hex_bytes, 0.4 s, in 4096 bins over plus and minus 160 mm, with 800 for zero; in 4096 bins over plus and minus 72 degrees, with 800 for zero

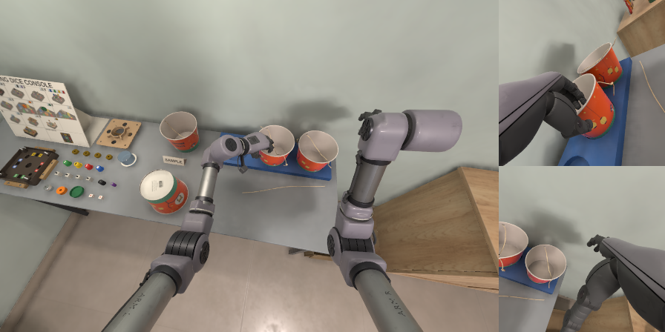R 330 459 316, 0 100 1, 32 -1 95, 96, tips 15 -38 107, 29 132 104, 5 134 105, -19 133 102, -45 123 84. L 59 665 415, 22 95 22, -83 31 -46, 30, tips 15 -24 124, 22 -69 125, 5 -69 125, -13 -69 121, -33 -70 110. Base. Head 0 62. Camera 1596, 0 88 47, 100 0 0

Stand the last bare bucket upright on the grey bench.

800800800800800800000800800800800800800800800800800800800800800800825766590800800800A3B8018358007FE7CD8028007CE8007FD7C87FA7EE7D0800800800800800800
